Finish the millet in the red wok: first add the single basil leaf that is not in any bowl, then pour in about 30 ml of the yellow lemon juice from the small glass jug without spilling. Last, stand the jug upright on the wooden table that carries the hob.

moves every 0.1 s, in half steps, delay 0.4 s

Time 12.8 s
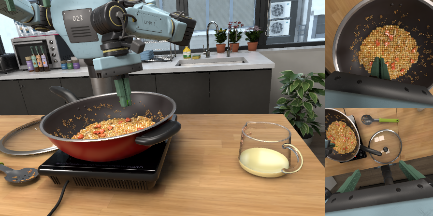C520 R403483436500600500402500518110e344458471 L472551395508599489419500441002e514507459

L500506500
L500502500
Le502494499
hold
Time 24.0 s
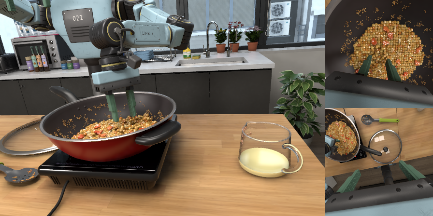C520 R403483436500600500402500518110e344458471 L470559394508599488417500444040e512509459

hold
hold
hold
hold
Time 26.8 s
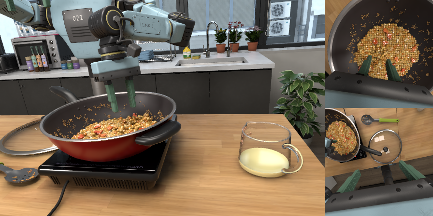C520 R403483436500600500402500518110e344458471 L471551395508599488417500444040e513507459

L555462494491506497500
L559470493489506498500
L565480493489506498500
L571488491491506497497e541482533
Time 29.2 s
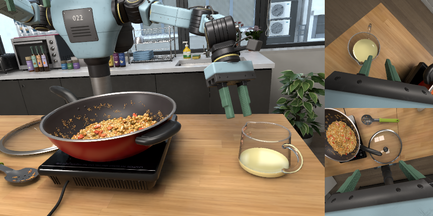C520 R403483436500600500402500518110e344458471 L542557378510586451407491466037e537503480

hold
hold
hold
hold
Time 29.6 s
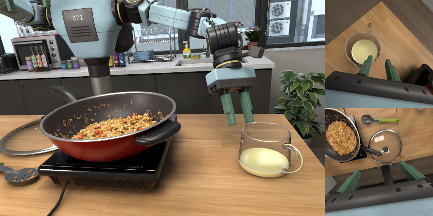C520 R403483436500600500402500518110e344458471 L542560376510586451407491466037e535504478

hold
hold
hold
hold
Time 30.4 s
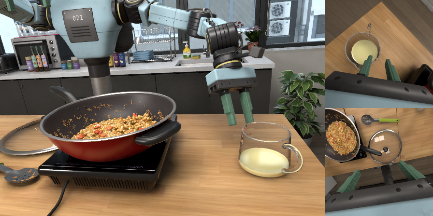C520 R403483436500600500402500518110e344458471 L542560376510586451407491466037e535504478

hold
hold
hold
hold
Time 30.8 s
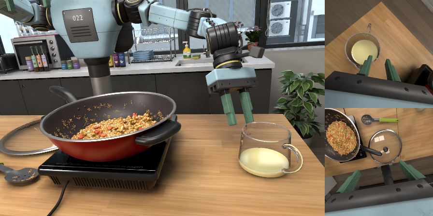C520 R403483436500600500402500518110e344458471 L542560376510586451407491465037e535504478

hold
hold
hold
hold
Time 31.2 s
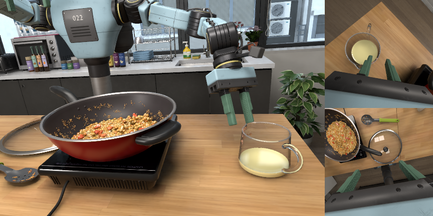C520 R403483436500600500402500518110e344458471 L542560376510586451407491465037e535504478

hold
hold
hold
hold
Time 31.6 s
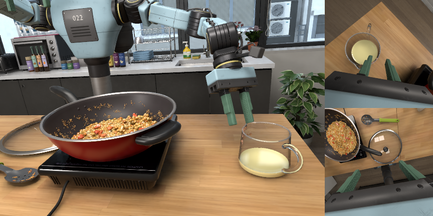C520 R403483436500600500402500518110e344458471 L542560376510586451407491465037e535504478

hold
hold
hold
hold
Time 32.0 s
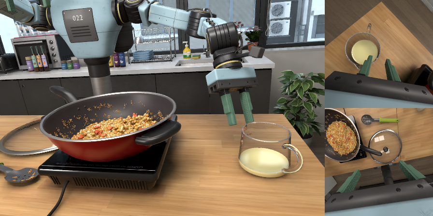C520 R403483436500600500402500518110e344458471 L542560376510586451407491465037e535504478

hold
hold
hold
hold
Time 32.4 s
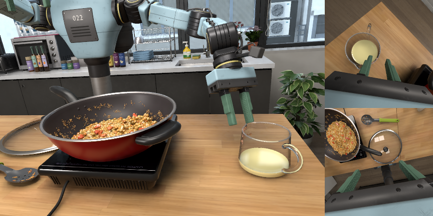C520 R403483436500600500402500518110e344458471 L542560376510586451407491465037e535504478

hold
hold
hold
hold
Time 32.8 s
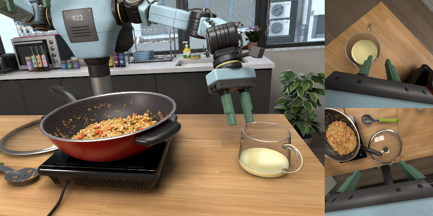C520 R403483436500600500402500518110e344458471 L542560376510586451407491465037e535504478

hold
hold
hold
hold
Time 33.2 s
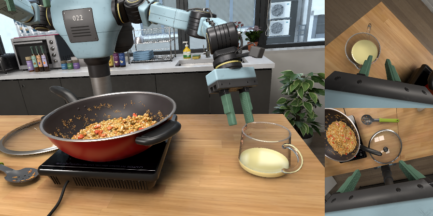C520 R403483436500600500402500518110e344458471 L542560376510586451407491465037e535504478

hold
hold
hold
hold
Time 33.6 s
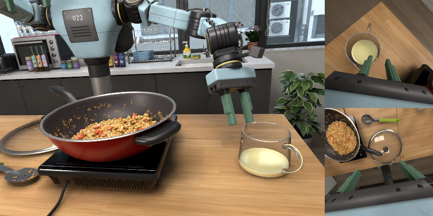C520 R403483436500600500402500518110e344458471 L542560376510586451407491465037e535504478

hold
hold
hold
hold
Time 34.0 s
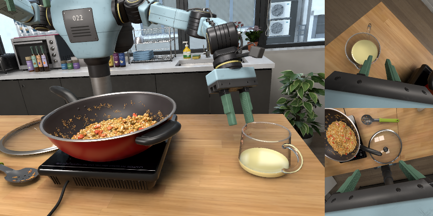C520 R403483436500600500402500518110e344458471 L542560376510586451407491465037e535504478

hold
hold
hold
hold
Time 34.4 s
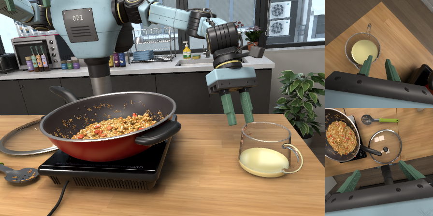C520 R403483436500600500402500518110e344458471 L542560376510586451407491465037e535504478

L500502500
L499504498
L500508494
L503512491
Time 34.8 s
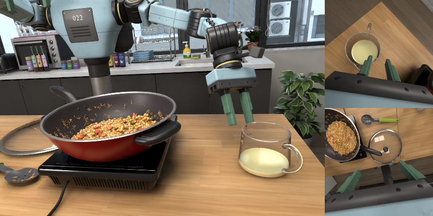C520 R403483436500600500402500518110e344458471 L542560376510586451407491465037e535504478

L504518488
L504522486500500500496
L503524484
L503524484500498500491
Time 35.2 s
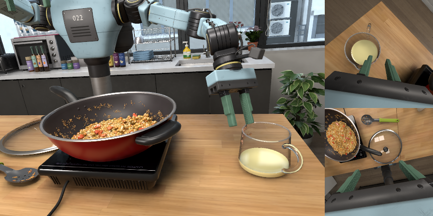C520 R403483436500600500402500518110e344458471 L542561376510586451407491466037e534505477

L503522484
L504522486499500498496
L506522485
L504522486498500501496
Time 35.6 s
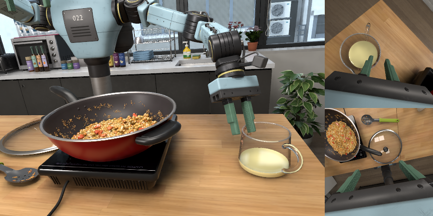C520 R403483436500600500402500518110e344458471 L543566373510586451407491466033e530507473

L502520487
L503518491
L503510495
L501504497
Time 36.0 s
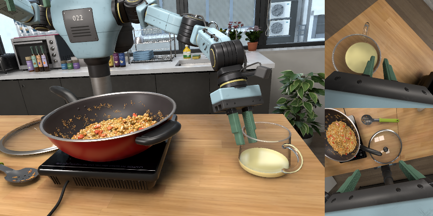C520 R403483436500600500402500518110e344458471 L544571369511586451407492465024e525509469

hold
hold
L500500500502500499480
hold
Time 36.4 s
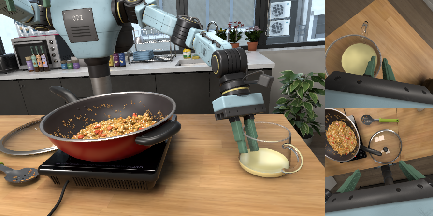C520 R403483436500600500402500518110e344458471 L545574367510586450407491465020e520510465

hold
L500502500
hold
hold
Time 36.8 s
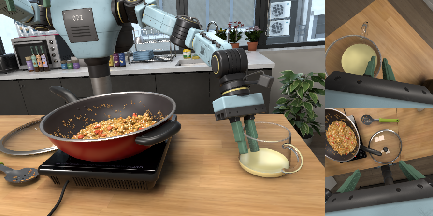C520 R403483436500600500402500518110e344458471 L545574367510586450407491465018e519510465

hold
hold
hold
hold
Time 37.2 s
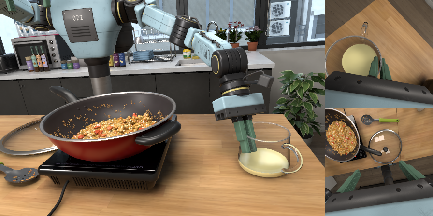C520 R403483437500600500402500518110e344458471 L545574367511586451407492465007e519510464

hold
hold
hold
hold
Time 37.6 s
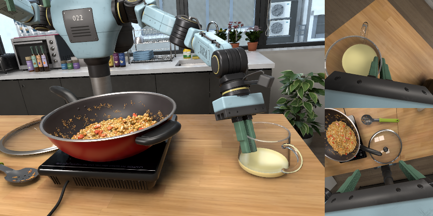C520 R403483436500600500402500518110e344458471 L545574367511586451407492465007e519510464

hold
hold
hold
hold
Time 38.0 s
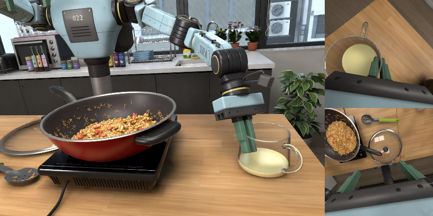C520 R403483436500600500402500518110e344458471 L545574367511586451407492465007e519510464

hold
hold
hold
L500500500
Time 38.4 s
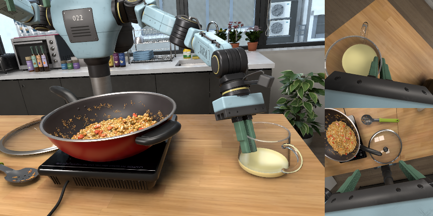C520 R403483436500600500402500518110e344458471 L545574367511586451407492465007e519510464

L500496500
L500488500
L500478500
L498472501
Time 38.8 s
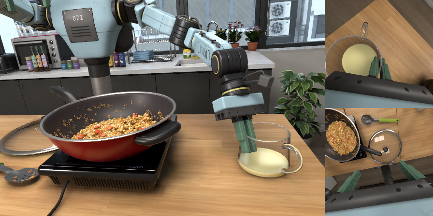C520 R403483436500600500402500518110e344458471 L545574367511586451407492465007e519510464

L498468501499500498500
L499468503
L499468503e520484510
L497470503e518482509
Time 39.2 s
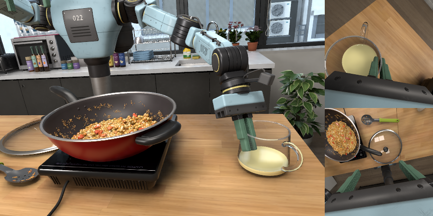C520 R403483436500600500402500518110e344458471 L545572367510587451407491465007e520510465

L495470504
L497472503
L499476503
L498484501
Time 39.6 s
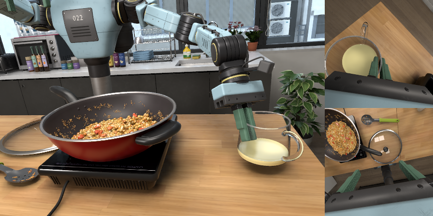C520 R403483436500600500402500518110e344458471 L544566368510586451407491465007e524507467

L498490501
hold
hold
hold
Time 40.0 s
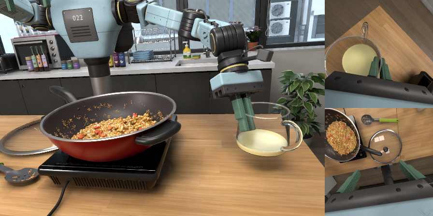C520 R403483436500600500402500518110e344458471 L544560368510586451407491465007e527505469

hold
hold
L500498500499500498500
hold
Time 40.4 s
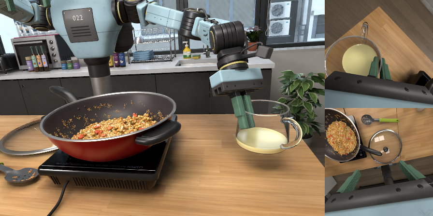C520 R403483436500600500402500518110e344458471 L543559368510586451407491465007e527504469

hold
hold
hold
hold
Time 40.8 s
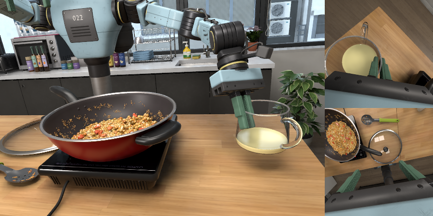C520 R403483436500600500402500518110e344458471 L543559368510586450407491465007e528504469

hold
hold
hold
hold
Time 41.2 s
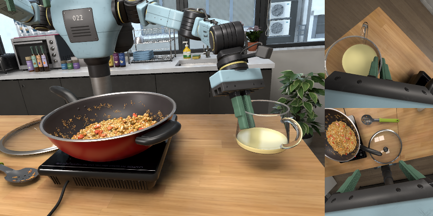C520 R403483436500600500402500518110e344458471 L543559368511586450407491465007e528504469

hold
hold
hold
hold
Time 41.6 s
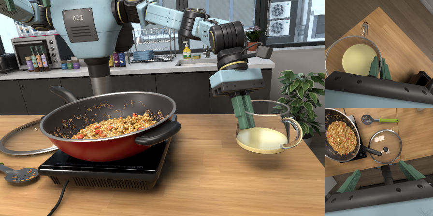C520 R403483436500600500402500518110e344458471 L543559368511586450407491465007e528504469

hold
hold
hold
hold
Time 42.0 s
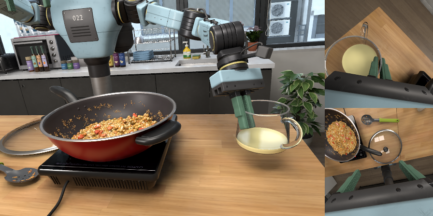C520 R403483436500600500402500518110e344458471 L543559368511586450407491465007e528504469

hold
hold
hold
hold
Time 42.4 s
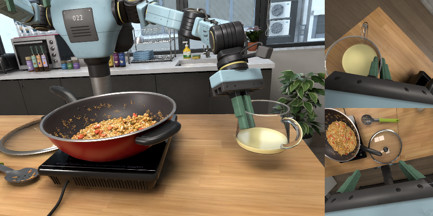C520 R403483436500600500402500518110e344458471 L543559368511586450407491465007e528504469

hold
hold
hold
hold
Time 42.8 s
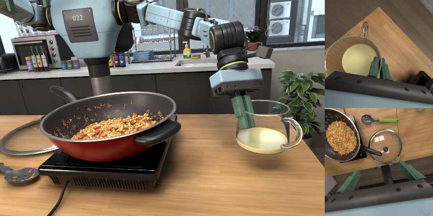C520 R403483436500600500402500518110e344458471 L543559368511586450407491465007e528504469

hold
hold
hold
hold
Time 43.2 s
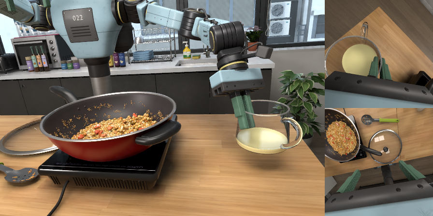C520 R403483436500600500402500518110e344458471 L543559368511586450407491465007e528504469

hold
hold
hold
hold
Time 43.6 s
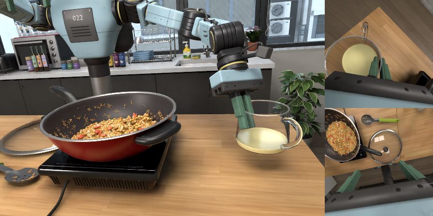C520 R403483436500600500402500518110e344458471 L543559368511586450407491465007e528504469

hold
hold
hold
hold
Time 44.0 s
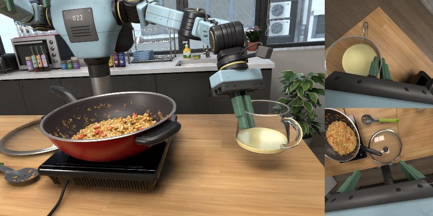C520 R403483436500600500402500518110e344458471 L543559368511586450407491465007e528504469

hold
hold
hold
hold
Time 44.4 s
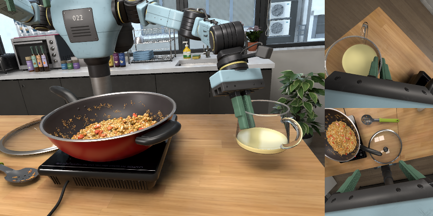C520 R403483436500600500402500518110e344458471 L543559368511586450407491465007e528504469

hold
hold
hold
hold
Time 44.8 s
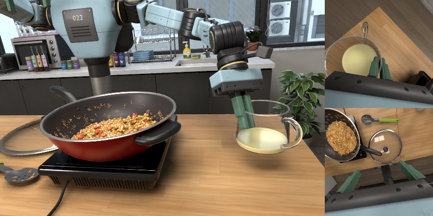C520 R403483436500600500402500518110e344458471 L543559368511586450407491465007e528504469

hold
hold
hold
L499496503
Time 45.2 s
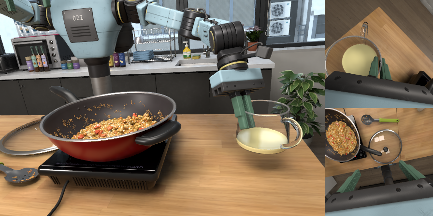C520 R403483436500600500402500518110e344458471 L543559368511586450407491465007e528504469

L498494501
L500490500
L500486500
L498480501
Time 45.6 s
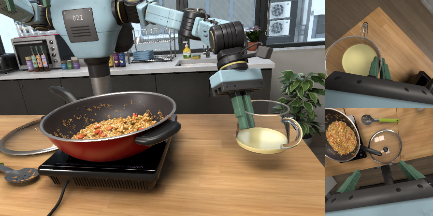C520 R403483436500600500402500518110e344458471 L543559368511586450407491465007e528504469

L496476501
L494472502
L494470502
L490466501
